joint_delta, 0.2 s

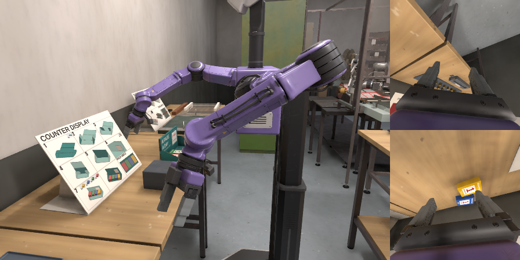R joints 104 16 53 69 73 61 -128, 690 -133 981, 44 -9 -89, 20 98 1, 94. L joints 55 133 95 130 55 47 -133, 281 594 993, 33 33 -89, -70 71 1, 70. Torso joints 827. Base. Camera 117 1158 1374, 16 -95 -27, -99 -16 -3

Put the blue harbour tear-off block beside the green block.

R459474506427512483471500 L500501499500501499499500 B500500500
